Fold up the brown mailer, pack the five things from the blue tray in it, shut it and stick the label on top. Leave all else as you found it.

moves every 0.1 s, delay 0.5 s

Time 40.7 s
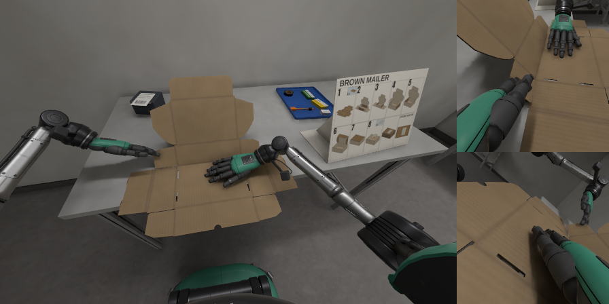C549 R507630327469595495407469479030t556604574i528644597m502654601r483645597l460623585e589590269 L422608321525586454423489437028t555396574i527357597m504349606r482355597l460377585e391574248 E492540

Rm513477519 L539517488503485493500i496502503m508497496
Ri497491509r499498502 L536515494501483496500m508498498
Ri497491508m514477519 L533510500500482498500i498500501m507499499
L530508503500482499500i499500500m506500500
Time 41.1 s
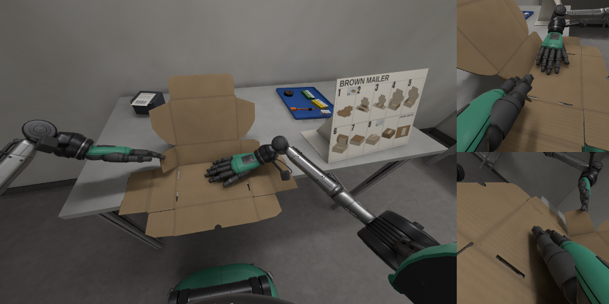C549 R508629327470595495407469479030t556604574i528643597m503653601r483644598l460623585e589590269 L435603311537584460429498430029t555396574i529356596m498349604r482355597l460377585e387575233 E492540

Ri496490510r498498502 L529508504500482500500
Ri496490510 L528509505501482501500i500499498
Rm513476519 L525509507501483503500i501498497m501500501
Rr499498503 L521509510501486505500m500501502
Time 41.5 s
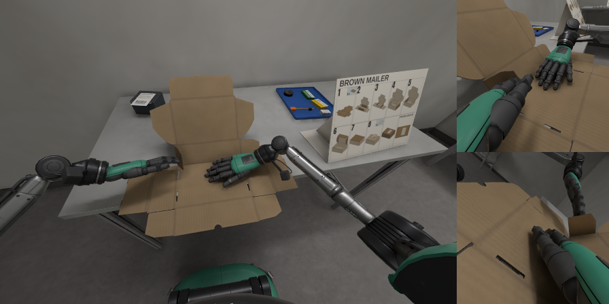C549 R507629327470595495407469479030t556604574i527643597m503654601r483645597l460623585e589590269 L451608307553581476448508415030t555396574i528357597m503345599r482355597l460377585e388579219 E492540

Ri497491510m512475520 L516508511500489506500
L509506508500493504500m499501502
Rr499498502 Lm498501503
Rr499499501 Lm497502503
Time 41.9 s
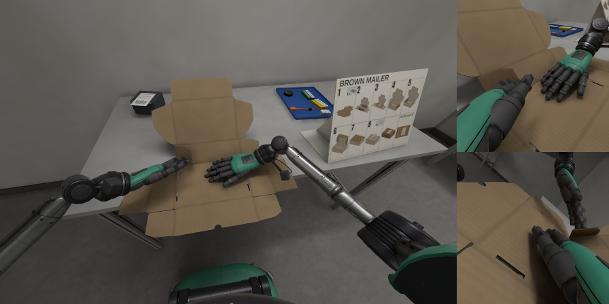C549 R508629327470595495407469479030t556604574i527643597m505654601r482645597l460623585e589590269 L464611309558581491473509404029t555396574i526359600m509345598r482355597l460377585e392582214 E492540

Ri497492508 Lm497502503
Rr500498502 Lm496502502
Rm511475520 Lm496500500
Ri496491509 L499501502
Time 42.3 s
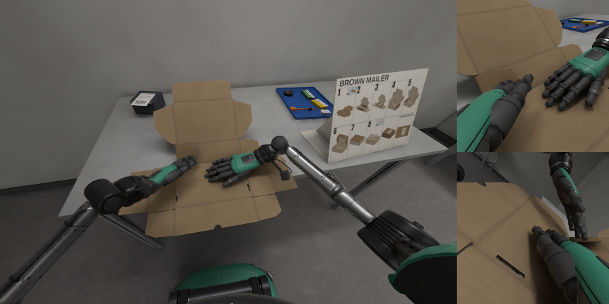C549 R507629327470595495407469479030t556604574i527643597m505654601r482645598l460623585e589590269 L470614312553585501489508401029t555396574i527359600m509345600r482355597l460377585e399590215 E492540

L499502502m498500500
Rm511474520
Lm499500500
hold
